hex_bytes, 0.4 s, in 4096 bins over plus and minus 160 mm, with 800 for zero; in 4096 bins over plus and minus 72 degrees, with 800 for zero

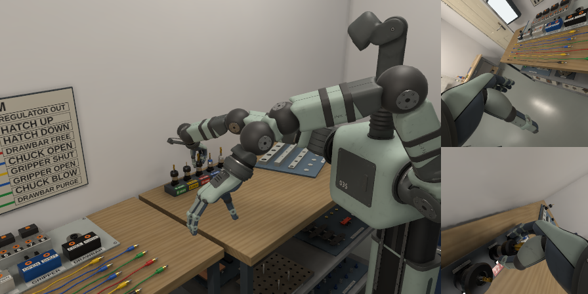R -113 631 1504, 1 100 0, 49 0 87, 41, tips 13 12 105, 20 66 105, 5 67 105, -9 34 55. L -25 424 689, 0 100 0, 93 0 37, 81, tips 13 10 103, 18 -89 104, 3 -89 105, -11 -90 102. Base. Camera 1579, -1 35 94, 100 3 0

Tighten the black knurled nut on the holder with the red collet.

7EC7E87F78097FB3627C18008008008008008008008008008008008007F98067FD800800800000800800800800800800800800800800800800800800800
